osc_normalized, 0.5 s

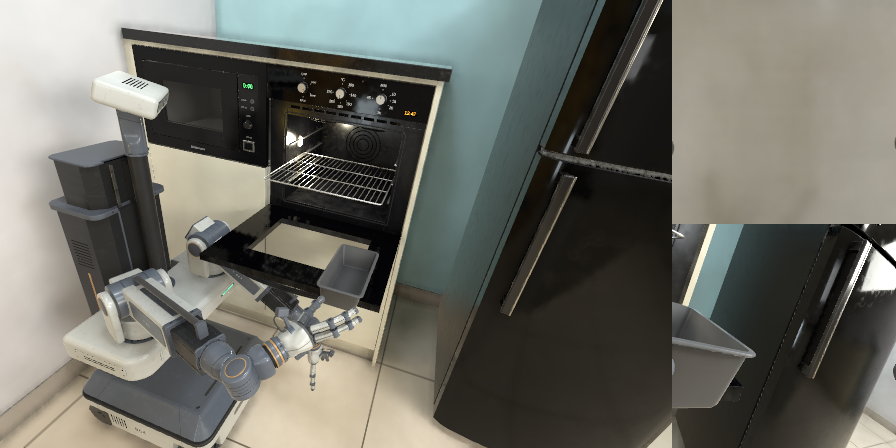R 645 -160 888, 52 82 25, 70 -57 42, 126, tips 0 -75 146, 12 74 147, -12 74 147. L 542 170 206, 23 0 -97, 0 -100 0, 126, tips 0 75 145, 12 -74 147, -12 -74 147. Camera 768 -725 1422, -22 85 -47, 95 30 11

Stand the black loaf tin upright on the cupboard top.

[-0.043, 0.070, -0.277, 0.395, 0.076, 0.379, -1.00, 0.000, 0.000, 0.000, 0.000, 0.000, 0.000, 0.000, 0.000, 0.000, 0.000, 0.000, 0.000, 0.000, 0.000, 0.000, -1.00, 0.000, 0.000, 0.000, 0.000, 0.000, 0.000, 0.000, 0.000, 0.000]
